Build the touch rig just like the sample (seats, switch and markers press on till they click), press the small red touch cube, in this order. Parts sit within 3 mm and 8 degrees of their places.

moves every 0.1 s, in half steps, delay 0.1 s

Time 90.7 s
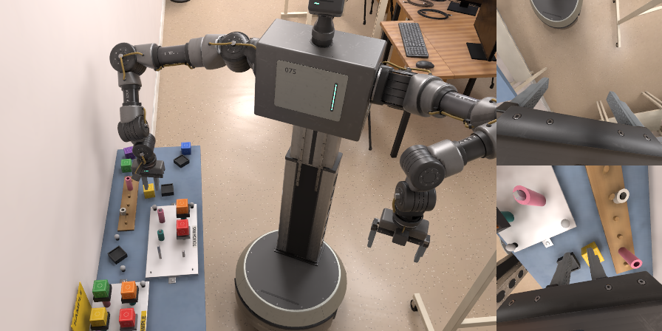C545 R412825549500600500400500509032e402711589 L600753427500600500593500463110e653662446

R474502600500538500500
R474504602500538500500
R474506602500536500500
R474508602500536500500
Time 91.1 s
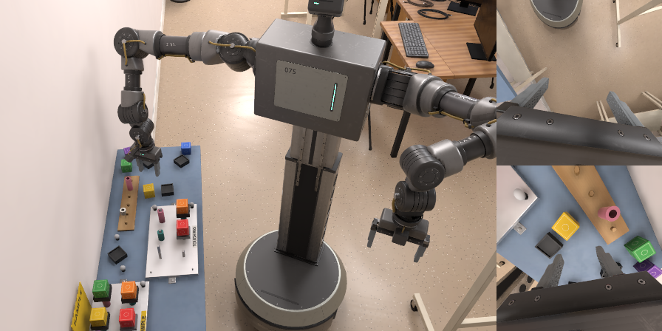C545 R407825571500600500407500536061e404704603 L599753427500600500593500463110e653662446

R474512602500538500500
R476516597498536501500
R479518584498532501500
R484520565500524500500
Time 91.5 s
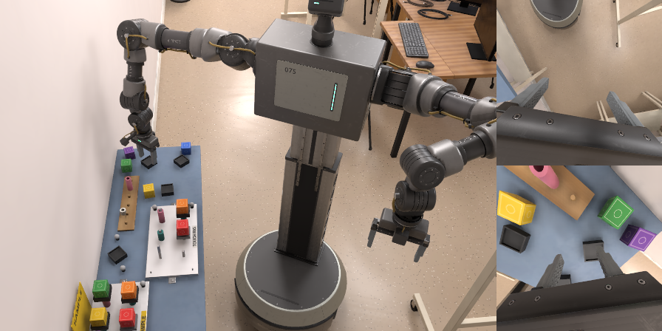C545 R402828592500600500420500560061e406699610 L599753427500600500593500463110e653662446

R490522540500514500500
R496522520500506500500
R498518505500502500500
R500512500
